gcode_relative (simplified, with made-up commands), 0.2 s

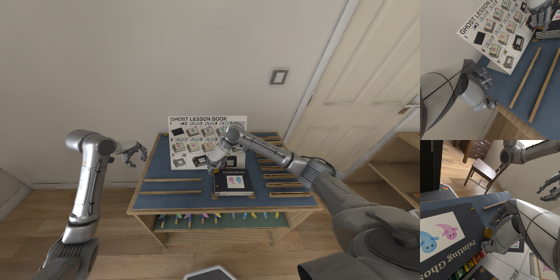R 556 -139 870, 3 -2 -100, -35 94 -3, 29, tips 13 19 134, 16 82 135, 7 47 80, -11 44 71. L 617 224 954, 0 0 -100, -74 67 0, 33, tips 15 -26 134, 26 -75 135, 7 -75 136, -11 -43 71. Base. Head -12 41. Camera 138 -17 1464, 73 -15 -67, -20 -98 0

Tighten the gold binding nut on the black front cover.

T1 G91 G1 X0.1 Y0.9 Z0.2 A-0.3 B-0.2 C11.6 S29.4
T2 G91 G1 X0.0 Y0.0 Z0.0 A0.0 B0.0 C0.0 S32.8
